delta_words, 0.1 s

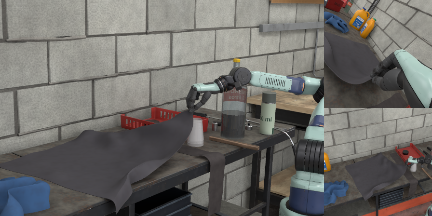R 124 426 1891, -47 88 -9, -86 -48 -18, 0, tips 15 41 124, 25 50 125, 5 43 122, -10 43 56, -22 42 51. Camera 1524, 1 22 98, 100 -2 0

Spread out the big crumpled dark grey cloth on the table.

R right 26 down 5 ccw 2 tipright 1t506540477i491479489m499488491r500500500l500500500
